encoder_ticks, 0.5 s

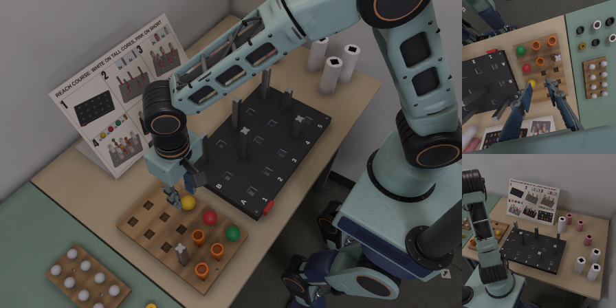R joints -34 27 10 101 -6 53 46, 395 327 217, 0 0 -100, -1 100 0, 36. Torso joints 400. Camera 84 574 929, 33 -46 -82, -80 -59 0
1664,2353,2167,3194,1981,2651,2573,36,400

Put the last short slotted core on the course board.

1559,2445,2167,3160,1959,2592,2689,36,400
